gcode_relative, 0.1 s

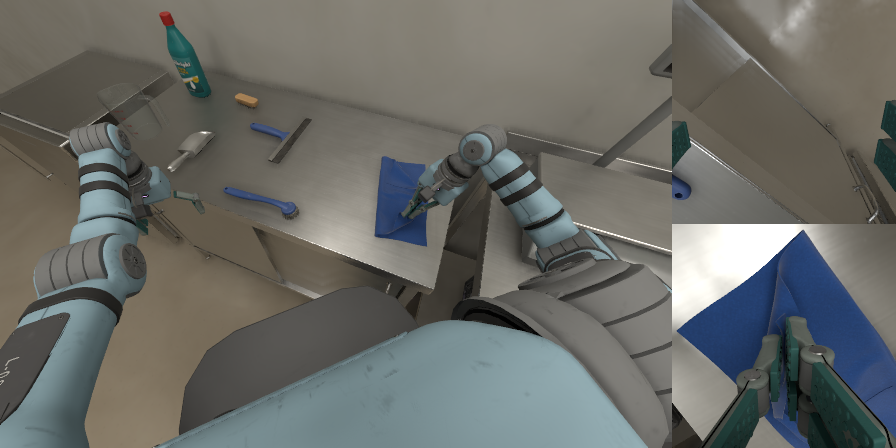R 359 -347 69, 15 25 -96, 93 30 23, 2. L 552 212 76, 0 0 -100, 0 100 0, 120. Camera 85 -26 601, 50 -20 -85, -37 -93 0

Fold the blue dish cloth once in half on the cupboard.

T1 G91 G1 X-8.8 Y-3.1 Z-0.4 A0.1 B-0.7 C3.6 S5.0
